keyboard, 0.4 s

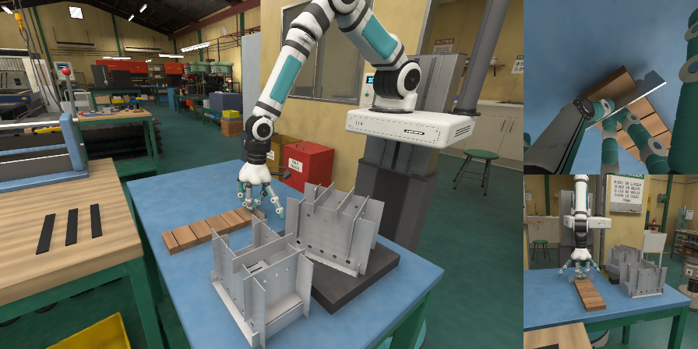R -28 390 685, -9 99 -6, -82 -11 -56, 0, tips 0 -6 146, 108 -35 133, 5 6 148, -7 7 147, -108 -35 134. Base. Camera 427, 0 38 93, 100 0 0

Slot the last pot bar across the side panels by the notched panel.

> r6 x1 index -7 2 5 ring 1 -1 0 little 5 2 4
